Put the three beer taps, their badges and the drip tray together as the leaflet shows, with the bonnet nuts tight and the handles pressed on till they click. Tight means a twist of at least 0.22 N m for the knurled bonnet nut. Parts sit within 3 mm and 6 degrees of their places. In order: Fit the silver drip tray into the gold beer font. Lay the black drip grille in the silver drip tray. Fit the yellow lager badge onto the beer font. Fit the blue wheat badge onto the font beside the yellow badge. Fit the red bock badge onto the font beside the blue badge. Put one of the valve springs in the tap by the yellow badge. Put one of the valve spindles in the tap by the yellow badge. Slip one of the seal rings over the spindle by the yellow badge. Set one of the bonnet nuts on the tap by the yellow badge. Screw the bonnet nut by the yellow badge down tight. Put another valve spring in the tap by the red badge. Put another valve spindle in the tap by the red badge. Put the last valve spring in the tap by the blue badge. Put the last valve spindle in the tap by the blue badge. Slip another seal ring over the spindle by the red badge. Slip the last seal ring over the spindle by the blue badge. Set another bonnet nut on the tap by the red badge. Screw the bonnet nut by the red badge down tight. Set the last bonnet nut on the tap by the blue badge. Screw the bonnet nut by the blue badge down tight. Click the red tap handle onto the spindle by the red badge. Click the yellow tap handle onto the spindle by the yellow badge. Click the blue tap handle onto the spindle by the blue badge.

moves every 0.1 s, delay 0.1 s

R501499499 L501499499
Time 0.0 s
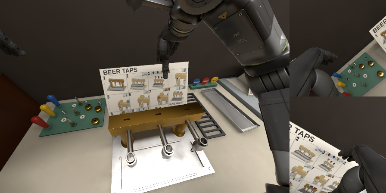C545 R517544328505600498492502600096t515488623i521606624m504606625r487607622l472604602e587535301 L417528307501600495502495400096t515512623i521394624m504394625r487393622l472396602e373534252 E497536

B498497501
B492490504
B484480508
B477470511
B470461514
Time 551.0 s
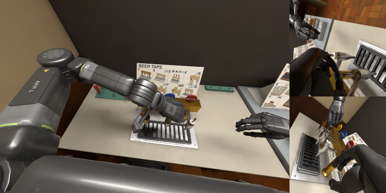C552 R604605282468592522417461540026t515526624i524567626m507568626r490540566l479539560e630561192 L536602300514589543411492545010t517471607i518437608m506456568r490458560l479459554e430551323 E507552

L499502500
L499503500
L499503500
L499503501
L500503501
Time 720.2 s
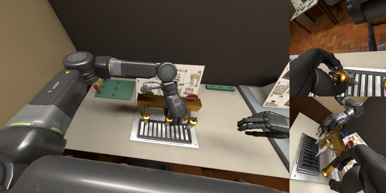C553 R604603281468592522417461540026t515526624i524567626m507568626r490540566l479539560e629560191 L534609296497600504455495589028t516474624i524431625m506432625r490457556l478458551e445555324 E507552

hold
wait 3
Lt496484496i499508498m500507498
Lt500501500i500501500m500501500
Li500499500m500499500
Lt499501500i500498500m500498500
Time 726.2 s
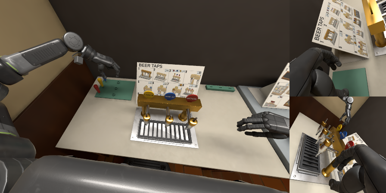C553 R605603281468592522417461540026t515526624i524567626m507568626r490540566l479539560e630560192 L454598366495600498404495471052t515487625i524420625m506420625r490460566l479461559e384548295 E507552

L466516517500492500500
L465516515500492500500
L464516513500493500500
L462518512500493501500
L460518511501494501500
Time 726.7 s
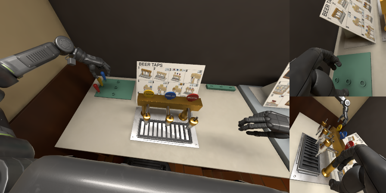C553 R605602281468592522417461540026t515526624i524567626m507568626r490540566l479539560e630560191 L436605373496600497409495459052t515487625i524420625m506420625r490460566l479461559e381550292 E507552

L460517510501494500500e497504496
L461518508500495500500
L465520506500495500500
L472523505500496500500
L480522505500497500500
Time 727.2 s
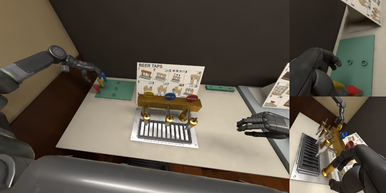C553 R605604281468592522417461540026t515526624i524567626m507568626r490540566l479539560e630560192 L418616378496600497413495450052t515487625i524420625m506420625r490460566l479461559e380554290 E507552

L487519503500498501500
L493515502
L497508501
hold
hold
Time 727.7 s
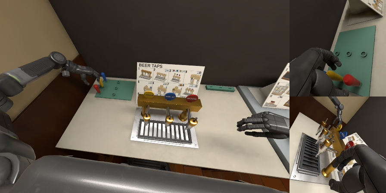C553 R605603281468592522417461540026t515526624i524567626m507568626r490540566l479539560e630560192 L413623379496600497414495448052t515487625i524420625m506420625r490460566l479461559e381558291 E507552

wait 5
L501502500t500498500i499501500m500501500
L501504499t500494500i499503500m500503500r500500499l500500499
L502506499t500498500i500502500m500502500l500501500
L502507499t500497500i500502500m500502500
L502509499t500500499l500500501
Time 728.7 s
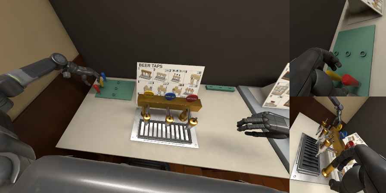C553 R605603281468592522417461540026t515526624i524567626m507568626r490540566l479539560e630560192 L413625379496600497415494448047t515484625i524422625m506422625r490460566l479461559e381558291 E507552

L501511500t500500499r500500501
L500512500t500501500
L499512500
L500511500
L500511501
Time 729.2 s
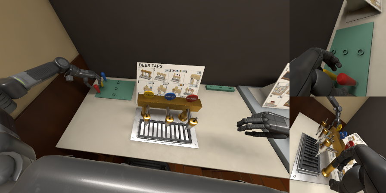C553 R605603281468592522417461540026t515526624i524567626m507568626r490540566l479539560e630560192 L413631378496600497414495448046t515484624i524423625m506423625r490460566l479461560e381560291 E507552

L500511501
L500509501
L500507500
L500505500e500499501
hold
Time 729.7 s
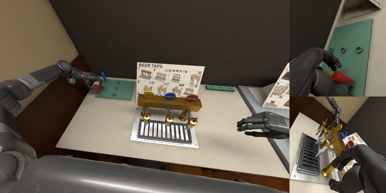C553 R605603281468592522417461540026t515526624i524567626m507568626r490540566l479539560e630560192 L414635378496600497414495448046t515484624i524423625m506423625r490460566l479461560e382563292 E507552

hold
hold
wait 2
Lt500495500i500505500m500505500
hold
Lt500495500i500505500m500505500
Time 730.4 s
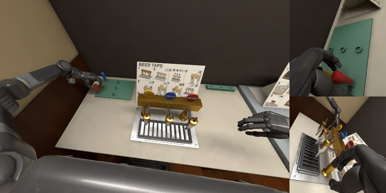C553 R605602281468592522417461540026t515526624i524567626m507568626r490540566l479539560e630560191 L413635378496600497415495448044t515483624i524424625m506424625r490460566l479461560e382561292 E507552

Lt500496500i500505500m500505500
Lt500496500i500505500m500505500
Lt500496500i500505500m500505500
Lt500496500i500505500m500505500
Lt500496500i500505500m500505500
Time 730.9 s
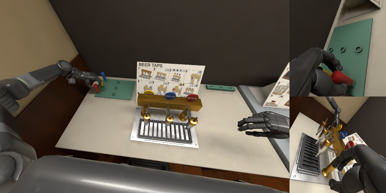C553 R605602281468592522417461540026t515526624i524567626m507568626r490540566l479539560e630560191 L413635378496600497414495448029t515476624i524432625m506433625r490460566l479461560e382561292 E507552

Lt500498500i500505500m500505500
Lt500501500i500505500m500500499
Lt500497499i500501499m500502499
Lt500491498i500501499m500503499r500500499l500500499
Lt501487497i499503499m500506498r500500497l501500497
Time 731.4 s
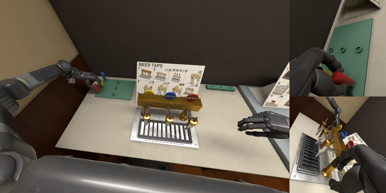C553 R605602281468592522417461540026t515526624i524567626m507568626r490540566l479539560e630560191 L413635378496600497414495448025t515476625i524438626m506436625r490460566l479461560e382561292 E507552

Lt501490498m500505498
Lr500500497l501500497
L500498500t501490498i499505499m500506498r500500497l501500497
L500491500t501484496i499507498m500509497
L501481500t501483496r500500497l500500498
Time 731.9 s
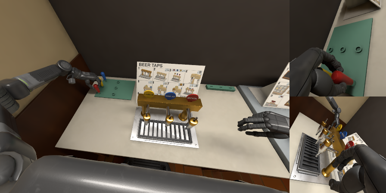C553 R605602281468592522417461540026t515526624i524567626m507568626r490540566l479539560e630560191 L413635378496600497414495448022t515474624i523437626m506436625r490460562l479461556e382561292 E507552

L503473500i499508497m499509496l500500498
L506468499500501500500m499510496r500499497l500500498
L515466497500502500500t501482495l500499498
L525465495500503500500t501480494i499509497m500511496r500499498
L535466492500504499500t501483495i499507498m500509497r500499498l500499499e498485499
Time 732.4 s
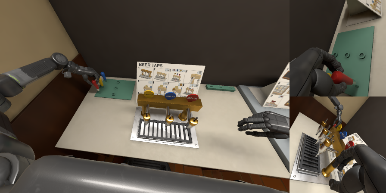C553 R605602281468592522417461540026t515526624i524567626m507568626r490540566l479539560e630560191 L416622378495600497414495449021t515473624i524438625m506436625r490459558l479460553e380557290 E507552

L540466490500504499500l500499499
L540469490499504500500r500499499
L537470490499504500500r500499499l500499499
L535472488500504500500
L535472486500504500500
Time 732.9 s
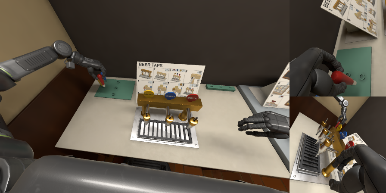C553 R605602281468592522417461540026t515526624i524567626m507568626r490540566l479539560e630560191 L435606373495600497411495455021t515473624i524438625m506436626r490458556l478459551e380550290 E507552

L537473483500505500500
L537474482499505499500e504488505
L537475480500505499500
L535475480500504500500
L533476479500504500500
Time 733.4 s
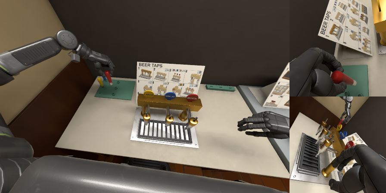C553 R605603281468592522417461540026t515526624i524567626m507568626r490540566l479539560e630560191 L453594364496600498407495462021t515473624i524438625m506436626r490458556l478458551e381546292 E507552

L532476478499505500500
L530476475499505500500
L527476472500505499500
L525476468500504499500e501488499
L523477465500504500500t501484496m499510496r499499500
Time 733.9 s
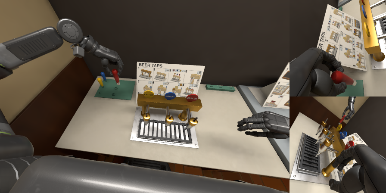C553 R605603281468592522417461540026t515526624i524567626m507568626r490540566l479539560e630560191 L468582352495600498405495470021t515473624i524438625m506436626r490458556l478458551e383541294 E507552

L523477463500505500500
L524479463499505500500t501483495m500511495
L525482464499505500500t501484496m500510496
L527486465499504500500e509486506
L531491468500503499500
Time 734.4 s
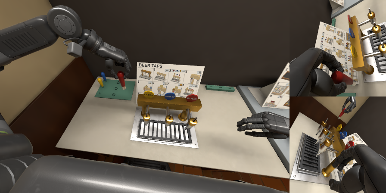C553 R605603281468592522417461540026t515526624i524567626m507568626r490540566l479539560e630560192 L481572333495600499403495477021t515473624i524438625m506436625r489457556l478458551e385536295 E507552

L535495471499502499500
L538497475
L539499477500501500500e528481519
L541498478
L542497479
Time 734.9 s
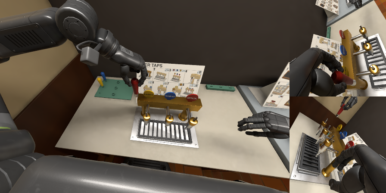C553 R605602281468592522417461540026t515526624i524567626m507568626r490540566l479539560e630560191 L498569319495600498402495480021t515473624i524438625m506436625r489457556l478458551e394528302 E507552

L543497482
L544498485499499499500e543479517
L544499487499497499500
L544501488500496499500t501482495m500510496
L545501488500495500500t501480494i499508497m500511495
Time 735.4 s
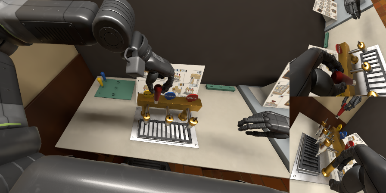C553 R605602281468592522417461540026t515526624i524567626m507568626r490540566l479539560e630560191 L520568309495600498402494479021t515473624i524438625m506436625r489457556l478458551e414517310 E507552

L545501487500495500500t502478493i498509497m500513494
L544501487501495499500t502477493m499513494
L543503488501495499500i498509497e550485499
L542503488500495499500
L541504489500495499500
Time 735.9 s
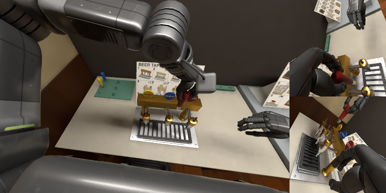C553 R604602281468592522417461540026t515526624i524567626m507568626r490540566l479539560e629560191 L542569303495600498404495471020t515473624i523439625m506437625r489457556l478458551e439510313 E507552

L536508490500496499500
L530513492500496500500t501479494i499508498m500512495
L522514494t502477492i499509497m500513494e530500496
L515511496500498499500t501484495i499506498m500510496
L507506499
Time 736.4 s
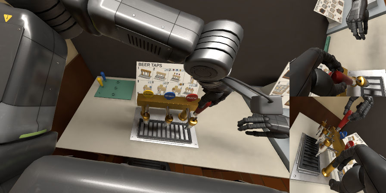C553 R604602281468592522417461540026t515526624i524567626m507568626r490540566l479539560e629560191 L559574298495600497407494465020t515473624i524439625m506437625r489457556l478458551e459508312 E507552

L502502500
Lt501483496
hold
hold
hold
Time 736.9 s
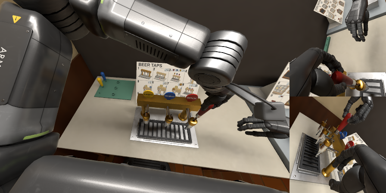C553 R604602281468592522417461540026t515526624i524567626m507568626r490540566l479539560e629560191 L561576298496600497407495464021t515473624i523439625m506437625r489457556l478458551e462508311 E507552

hold
L498499501
hold
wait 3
L499500500500500501500
L499501500e504506503
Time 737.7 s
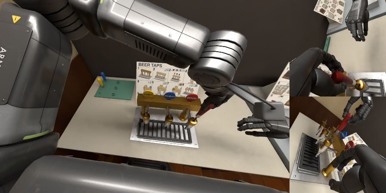C553 R604603281468592522417461540026t515526624i524567626m507568626r490540566l479539560e629560191 L561576298496600497407495464021t515473625i523439625m506437625r489457556l478458551e461508311 E507552

L499502499501500501500e505510505
L499503499
L499504499e505511505
L499505500500500501500e505513506
L499506500
